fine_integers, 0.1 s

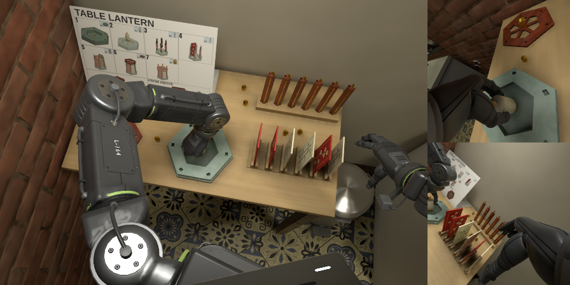R 464 -112 309, 3 18 -98, 84 53 12, 81, tips 13 -10 103, 18 89 104, 3 90 105, -11 90 102, -24 88 86. L 416 291 74, 23 -13 -97, 85 -46 26, 29, tips 13 -18 104, 20 -59 105, 5 -61 105, -8 -36 47, -18 -35 42. Base. Camera 117 97 1063, 31 15 -94, 42 -91 0
46372,-11227,30868,-14672,-26957,-2691,8060,1256,-1039,10328,1773,8909,10423,333,8959,10523,-1052,9002,10214,-2365,8792,8571,41628,29094,7434,24977,14912,1900,2882,1302,-1848,10412,2048,-5930,10495,541,-6050,10484,-815,-3570,4661,-1834,-3503,4227,0,0,0

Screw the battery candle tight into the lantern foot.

46372,-11233,30870,-14672,-26957,-2682,8060,1253,-1026,10332,1776,8898,10428,330,8947,10526,-1056,8989,10218,-2367,8783,8577,41652,29119,7472,25032,14835,1941,2672,1296,-1744,10414,2050,-6040,10501,541,-6151,10487,-825,-3540,4678,-1805,-3506,4223,-1,4,2
